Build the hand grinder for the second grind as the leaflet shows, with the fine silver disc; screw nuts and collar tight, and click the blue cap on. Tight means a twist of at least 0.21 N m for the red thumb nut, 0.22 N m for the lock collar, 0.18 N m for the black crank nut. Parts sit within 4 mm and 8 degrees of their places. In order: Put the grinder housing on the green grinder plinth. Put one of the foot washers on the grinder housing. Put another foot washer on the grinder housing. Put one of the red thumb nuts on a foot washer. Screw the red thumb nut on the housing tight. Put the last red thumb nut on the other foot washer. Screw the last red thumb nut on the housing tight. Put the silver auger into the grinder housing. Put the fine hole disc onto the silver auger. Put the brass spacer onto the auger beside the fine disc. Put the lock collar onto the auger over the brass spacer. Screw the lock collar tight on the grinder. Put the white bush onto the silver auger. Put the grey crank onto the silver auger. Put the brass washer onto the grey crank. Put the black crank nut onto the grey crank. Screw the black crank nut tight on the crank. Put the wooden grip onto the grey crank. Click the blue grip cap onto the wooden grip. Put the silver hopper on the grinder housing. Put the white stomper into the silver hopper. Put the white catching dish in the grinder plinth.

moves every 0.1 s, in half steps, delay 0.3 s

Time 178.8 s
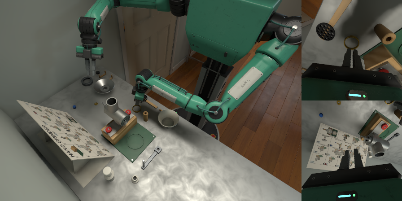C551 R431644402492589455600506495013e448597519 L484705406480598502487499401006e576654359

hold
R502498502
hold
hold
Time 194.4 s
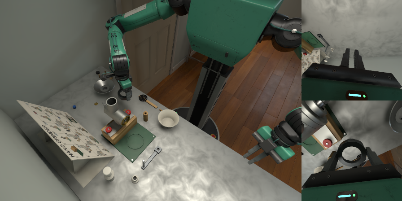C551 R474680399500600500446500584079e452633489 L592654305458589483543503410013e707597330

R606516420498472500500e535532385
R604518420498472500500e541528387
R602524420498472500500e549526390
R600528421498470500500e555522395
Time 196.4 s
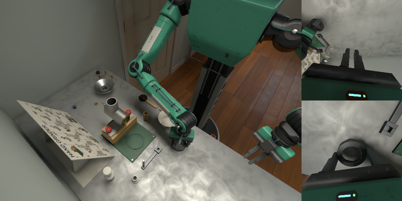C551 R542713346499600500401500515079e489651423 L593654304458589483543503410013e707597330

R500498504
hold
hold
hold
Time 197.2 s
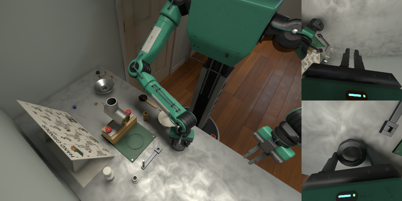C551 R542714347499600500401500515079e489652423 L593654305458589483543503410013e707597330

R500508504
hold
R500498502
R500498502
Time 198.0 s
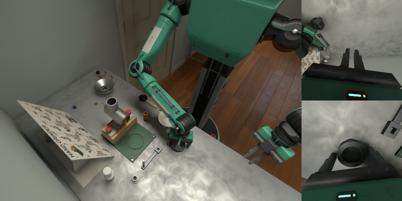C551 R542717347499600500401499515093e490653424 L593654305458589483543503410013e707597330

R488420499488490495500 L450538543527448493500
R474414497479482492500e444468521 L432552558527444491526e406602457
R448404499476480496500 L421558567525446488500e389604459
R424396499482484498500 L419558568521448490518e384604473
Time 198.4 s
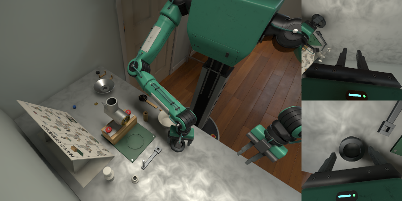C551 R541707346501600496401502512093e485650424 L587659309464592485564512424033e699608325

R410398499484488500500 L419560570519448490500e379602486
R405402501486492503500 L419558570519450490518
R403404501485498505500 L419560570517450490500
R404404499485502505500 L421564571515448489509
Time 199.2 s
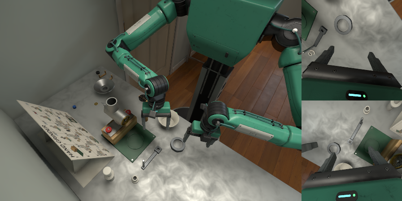C551 R505665345502596471400502498093e458630440 L552687338488599495599512497098e648649324

R400410498486514503500 L479558528505462490500e461530532
R404414497485516505500 L493542513502478496500
R422428496487516505500 L502522504
R444444499492514503500 L502506500500498500500
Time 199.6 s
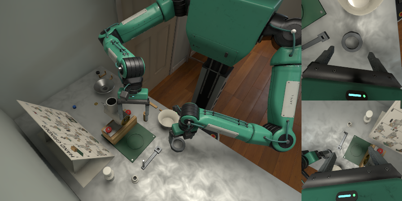C551 R481646344498592461400501506093e451620449 L541701347500600499595501532098e633660333

R470468499
R490490501498502502500
hold
hold
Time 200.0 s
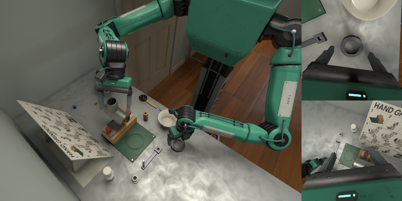C551 R468634343493589455401499515093e448615452 L541704347500600500593500536098e632661334

hold
hold
R504498500
R506498499
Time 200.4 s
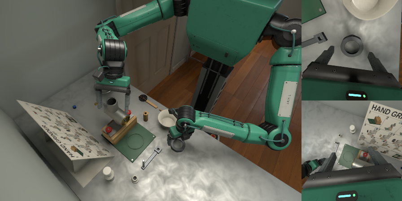C551 R468634343492589455401499515093e448615453 L541704347500600500593500536098e633661334

hold
hold
hold
L504516502
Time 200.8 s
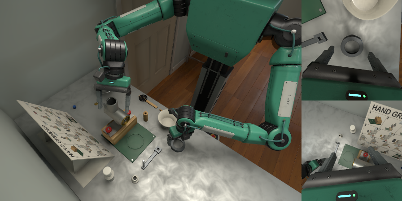C551 R469634343492589455401499515093e448615452 L541704347500600500593500536098e633661334

L506534501
L506542499
L506542499
L504538500
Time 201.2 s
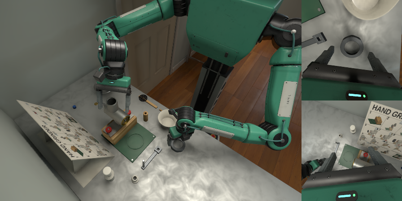C551 R469634343492589455401499515093e448615452 L541708347500600500593500536098e633661335

L504530502
L502516502
hold
hold
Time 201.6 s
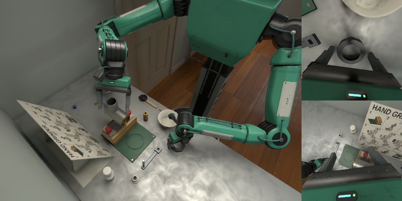C551 R469634343492589455401499515093e448615452 L542716347500600500593500536098e635663337

L502498500502500500460
L502498500502500500460
L502498502500500500460
L502498502498500500490
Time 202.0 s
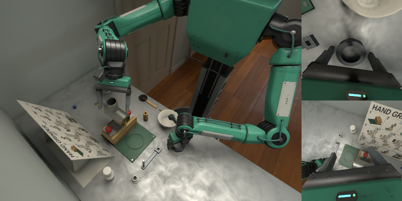C551 R469634343492589455401499515093e448615452 L542717347500600500593500536098e635664337

L502498502500500500490
L502498502500500500490
hold
hold
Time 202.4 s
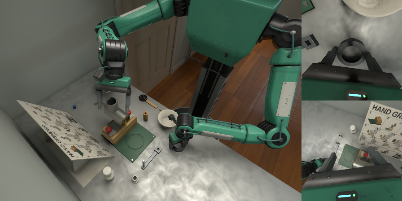C551 R469634343492589455401499515093e448615452 L542717347500600500593500536079e635664337

hold
hold
L500472502500500502500
L500444502500500504500e500486484
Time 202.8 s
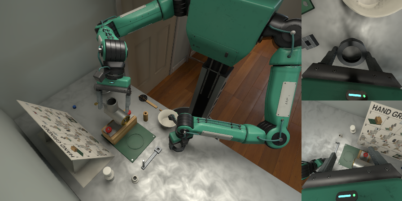C551 R469634343492589455401499515093e448615452 L542717347500600500593500536079e635664337

R502498502 L500418502504496502500e494480477
L502406504508492499500e486482481
L502412502502498498500e480482482
Re498494498 L502430500494506497500e478480482
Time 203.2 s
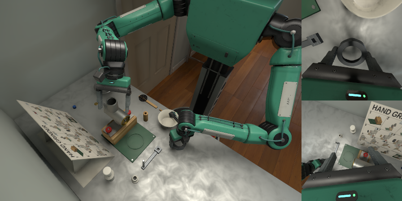C551 R469634343492589455401499515093e448615452 L542707347498600501593501537079e635661335

L502460500e483486486
L502484502
hold
hold
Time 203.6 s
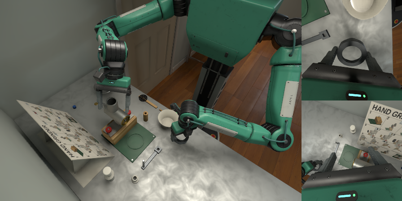C551 R469634343492589455401499515093e448615452 L542693347500600500593500536079e632658331

B500500499
B500496490
B501487474
B502479457
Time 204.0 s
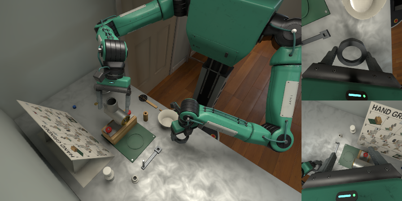C551 R469634343492589455401499515093e448615452 L542692347500600500593500536079e631658331

B502474445
B501472440
B501473443
B501478453
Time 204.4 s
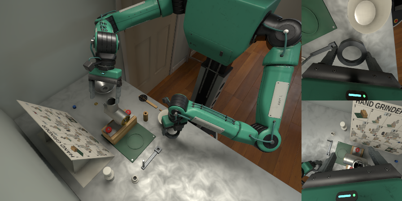C551 R450634363487589456404499527093e442615475 L524693359500600501597500525079e610658333

B501485469
B500494487
hold
hold
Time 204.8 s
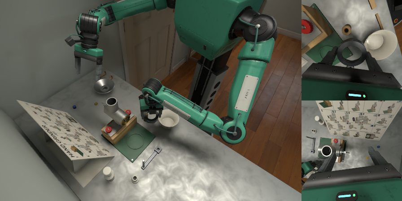C551 R431634392481589458408499540093e439615502 L503692378500600500599500512079e586658338

hold
hold
hold
hold
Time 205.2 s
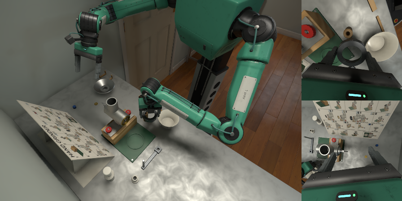C551 R432634391481589459408499540093e439615503 L504693376500600501599500511079e586658338

hold
L504496500504498504500
L509494515516488518500
L515490528533476533500
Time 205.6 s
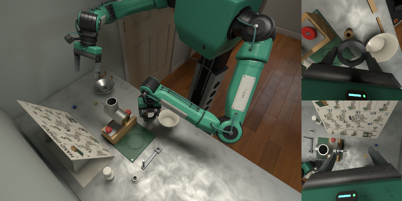C551 R431634392481589458408499540093e439615503 L503692377500600500599500511079e585658339

L520486526546470545500
L517480516553466549500
L503476494562466548500
L485472470566468547500e610508523
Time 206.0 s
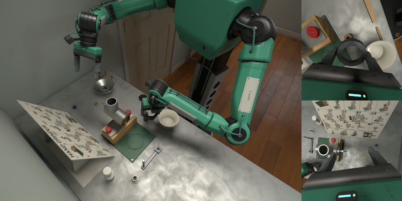C551 R431634392481589458408499540093e439615503 L505691381477595520595517528079e602663340

L465468444568472543500e574506523
L451466425570476541500e533516531
L437464409571478537500e486532541
L427464404569482535500e441542548
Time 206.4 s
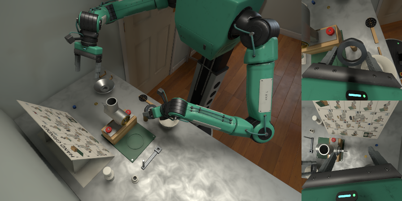C551 R431634392481589458408499540093e439615503 L502685376442564550577525559079e626666345

L427466421563488532500
L433474445554494527500
L447484483534498517500
L465490511517498508500
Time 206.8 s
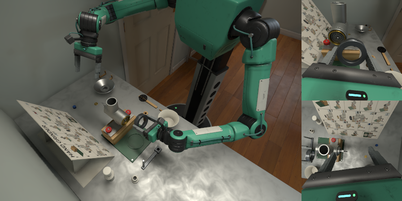C551 R431634391481589458408499540093e439615503 L488679356424517562564508576079e617673355

L482492516
hold
hold
hold
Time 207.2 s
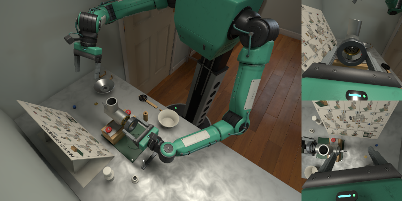C551 R431634391481589458408499540093e439615503 L479677355422500563563500578079e607676360

hold
hold
L502498504
L501498506
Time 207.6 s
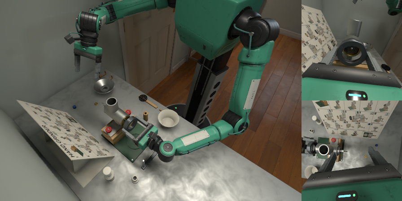C551 R431634391481589458408499540093e439615503 L479677355422500563563500578079e607676360

hold
L500496502
hold
hold
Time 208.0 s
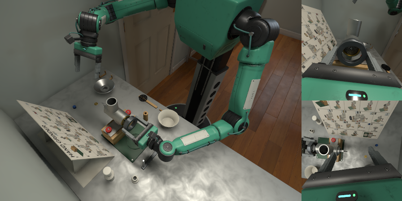C551 R431634391481589458408499540093e439615503 L479677356422500563563500578079e607676360

L495500508
L487500513
L483500514
L485498515
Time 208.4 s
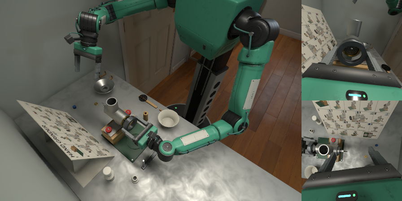C551 R431634391481589458408499540093e439615503 L478677356422500563563500578079e606676360

L485498515500500500500
L486498515
L493498511
hold
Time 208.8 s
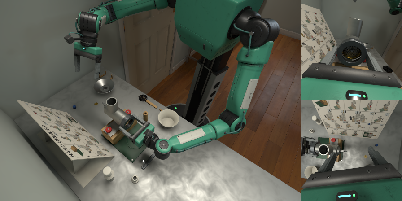C551 R431634391481589458408499540093e439615503 L474677359422500563563500578079e603677361

L500498502
hold
L500498502494500503500
L500498502467500527500
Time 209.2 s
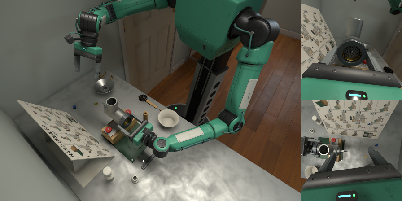C551 R431634391481589458408499540093e439615503 L473677360422500563563500578079e602677362

L500498502437500552500
L500498502423502563500
L500498502421502565500
L500498502419502566500
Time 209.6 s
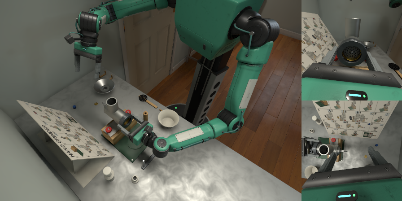C551 R431634391481589458408499540093e439615503 L473677360422501563560530574079e601678363

L500498504419502566500
L500498504419502564500
L500500504419502564500
L500500502419502564500
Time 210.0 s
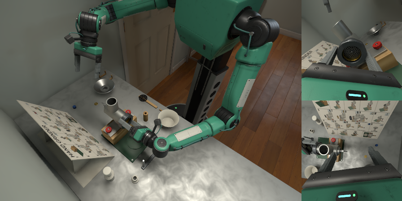C551 R431634391481589458408499540093e439615503 L473677360422501563531588537079e599679368

L500500502419502564500
L500500502419500564500
L500500504419500566500
L500500504419500566500
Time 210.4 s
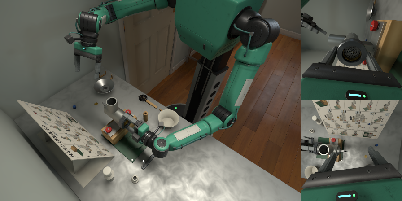C551 R431634392481589458408499540093e439615503 L473677360422501563484597480079e597680371

L500502504419502564500
L500502502421502565500
L500502502421502565500
L500502502419502566500
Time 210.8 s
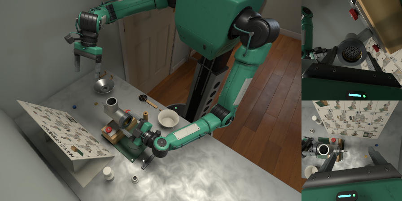C551 R431634392481589458408499540093e439615503 L473677360422501562447551433079e596681374

L500502502419502566500
L500502502419502564500
L500502502419502564500
L500502502419502564500
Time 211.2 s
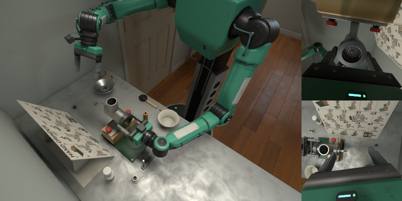C551 R431634392481589458408499540093e439615503 L473677360422500562439477424079e595682376

L500502502419502564500
L498502502419502564500
L498502502424502559500
L498502500450500537500
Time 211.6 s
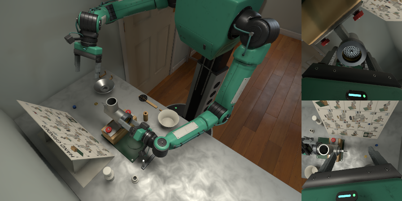C551 R431634392481589458408499540093e439615503 L473677360422500562466416457079e593682378

hold
hold
hold
L498502500498500500516
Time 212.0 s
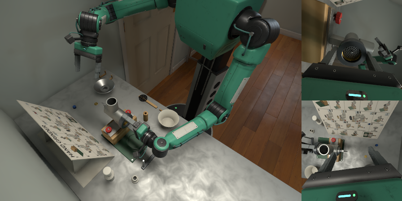C551 R431634392481589458408499540093e439615503 L473677360422500563493401491079e592682378

hold
hold
hold
L506498503515500485500
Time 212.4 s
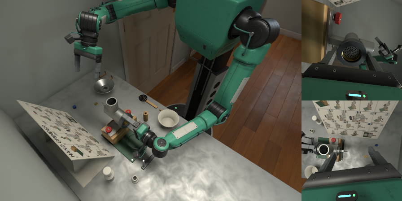C551 R431634392481589458408499540093e439615503 L472678360422500563493401491095e592682378

L506498503548500459500e505498486
L504498500572498441500
L500498498579498435500
L502498500579500435500
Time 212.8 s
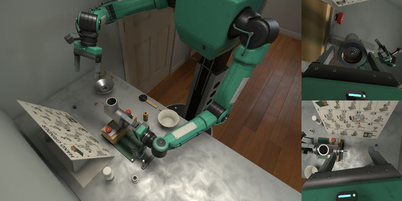C551 R431634392481589458408499540093e439615503 L472678360422501563479405475095e593682377

L502498502579500435500
L504498502579500435500
L504498500579498435500
L502498500579498435500
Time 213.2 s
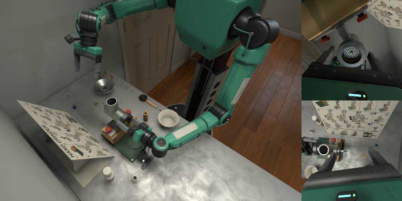C551 R431634392481589458408499540093e439615503 L472678360422501563444454431095e594682376

L502498500579500435500
L502498500579500435500
L502500500581498436500
L502498502578498437500
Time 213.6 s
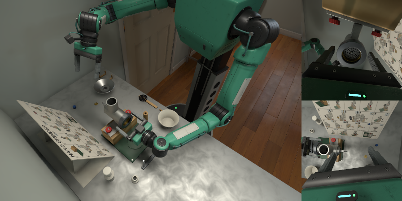C551 R431634392481589458408499540093e439615503 L473678360422501563440528425095e595681374

L504498502579500435500
L502498500579500435500
L502498500581498436500e504494480
L502498500581498436500
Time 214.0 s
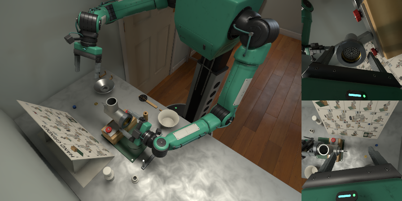C551 R431634392481589458408499540093e439615503 L473678360422501563465582454095e596681373

L504498500579500435500
L504496500579500435500
L502498500579498435500
L500498502579498435500
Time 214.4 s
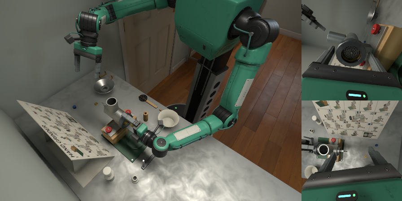C551 R431634392481589458408499540093e439615503 L473678360422501563517597519095e599680368

L502498502578500437500
L502498500578500437500
L502498500581498436500
L502498502561498450500
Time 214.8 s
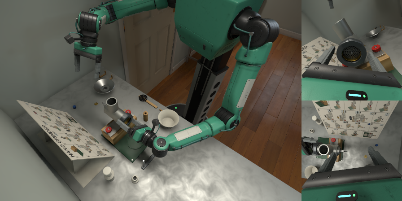C551 R431634392481589458408499540093e439615503 L473678360423501563554553565095e600678365

L504498502529500475500
hold
L502498502500500500500
L502498502500500502460
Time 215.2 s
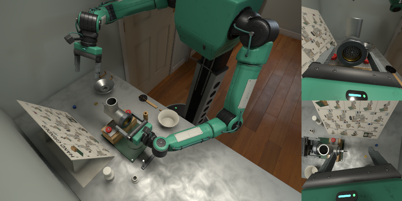C551 R431634392481589458408499540093e439615503 L473677360422501563563500578095e601677362

L502498500500500502460
L502500500500500500460
L502498500500500500490
L502498502483500514490
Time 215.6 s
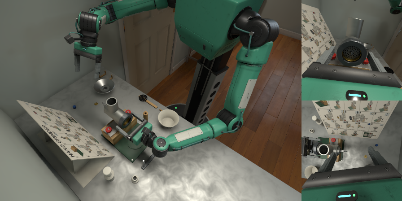C551 R431634392481589458408499540093e439615503 L473677360422501563563500578079e601677363

L502498502450500541490
L502498502428500559500
L502498502421500565500
L504498502421502565500
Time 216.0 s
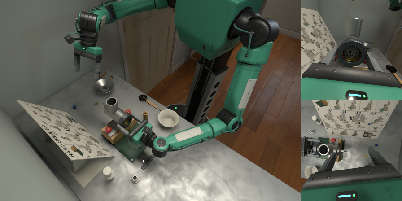C551 R431634391481589458408499540093e439615503 L473677360422501563562522576079e601678364

L504498502421502565500e489502509
L504498502421502565500
L504500502421502565500
L504500502421502565500
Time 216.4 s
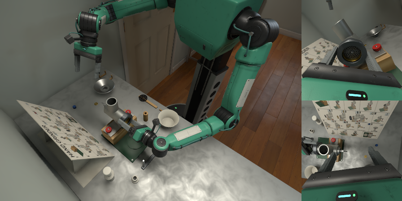C551 R431634392481589458408499540093e439615503 L472677360422501562536583543079e599679368

L504500502419502564500
L504500502421502565500
L504502502419502564500
L504502502419502564500
